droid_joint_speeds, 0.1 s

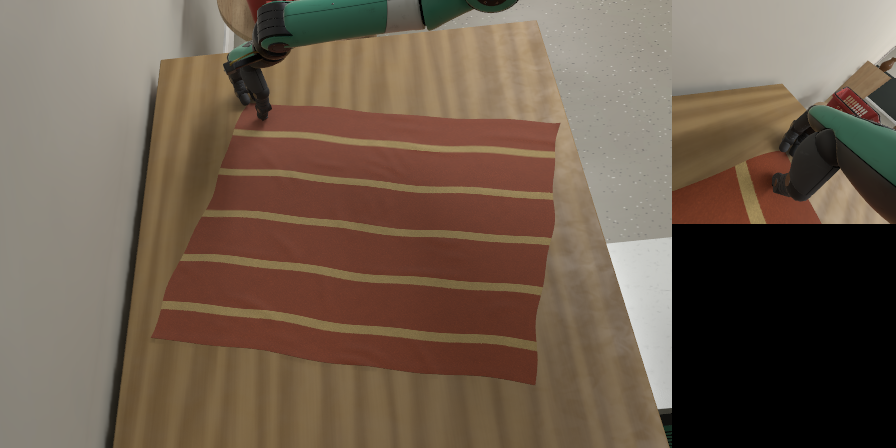R joints 8 44 38 -33 -63 66, 826 -190 19, 0 0 -100, 45 -89 0, 40, tips 22 29 152, 30 89 154, 6 92 154. Camera 618 1505 1304, 4 -72 -69, -99 4 -10

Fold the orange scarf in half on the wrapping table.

[-0.02, -0.05, 0.10, 0.01, -0.05, -0.01, 0.75, 0.000, 0.010, -0.001, 0.000, -0.009, -0.004, 0.000, -0.015, -0.001]
